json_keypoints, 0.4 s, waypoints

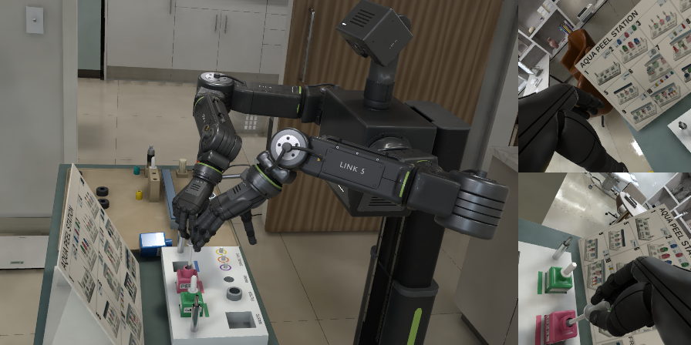R 471 117 174, 3 -1 -100, 66 75 1, 5, tips 13 28 104, 20 45 106, 5 46 106, -8 35 49, -18 34 45. L 453 344 290, 0 0 -100, -100 0 0, 81, tips 13 10 103, 18 -89 104, 3 -90 105, -11 -90 102, -24 -88 86. Base. Camera 676 1289 836, -25 -89 -39, -97 23 11
{"right": {"points": [467.1, 117.8, 294.3, 462.8, 107.5, 174.2, 479.2, 126.0, 174.5], "thumb": [12.8, 28.4, 104.0], "index": [20.5, 45.4, 105.6], "middle": [5.1, 46.2, 106.0], "ring": [-8.0, 34.8, 49.5], "little": [-18.1, 33.8, 44.8]}, "left": {"points": [453.5, 344.4, 409.7, 403.0, 344.2, 289.8, 503.6, 344.2, 289.6], "thumb": [12.6, 10.3, 103.3], "index": [17.7, -89.0, 104.3], "middle": [3.3, -89.5, 105.3], "ring": [-10.6, -90.1, 102.1], "little": [-23.7, -87.9, 85.7]}, "base": [0.0, 0.0, 0.000]}

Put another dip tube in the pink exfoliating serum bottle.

{"right": {"points": [467.1, 117.8, 288.3, 464.3, 109.3, 168.2, 477.6, 124.2, 168.5], "thumb": [12.0, 32.9, 103.4], "index": [19.9, 43.5, 104.6], "middle": [4.9, 42.3, 104.1], "ring": [-8.1, 34.8, 49.6], "little": [-18.0, 33.8, 44.9]}, "left": {"points": [453.3, 343.8, 409.9, 402.8, 343.7, 290.0, 503.4, 343.8, 289.9]}, "base": [-0.2, -0.1, 0.000]}
